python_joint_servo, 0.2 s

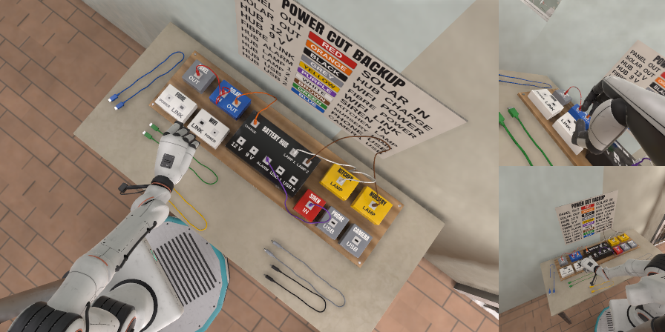R joints -41 6 144 9 -43 9, 467 383 147, 39 31 -87, 61 62 49, 10, tips 24 44 154, 25 89 157, 9 61 105, -14 57 93, -30 55 85. Torso joints 487. Base. Camera 529 49 1277, 7 13 -99, 86 -51 0
arm.servo_j([-0.709, 0.113, 2.510, 0.150, -0.751, 0.162])
arm.gripper.move(0.010)
arm.move_thumb(0.024, 0.044, 0.154)
arm.move_index(0.025, 0.089, 0.157)
arm.move_middle(0.009, 0.061, 0.105)
arm.move_ring(-0.014, 0.057, 0.093)
arm.move_little(-0.030, 0.055, 0.085)
torso.move(0.487)
base.move(0.000, 0.000, 0.000)

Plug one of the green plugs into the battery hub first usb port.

arm.servo_j([-0.800, 0.135, 2.472, 0.255, -0.663, 0.216])
arm.move_index(0.025, 0.089, 0.156)
arm.move_middle(0.009, 0.062, 0.106)
arm.move_ring(-0.014, 0.057, 0.094)
arm.move_little(-0.030, 0.056, 0.085)
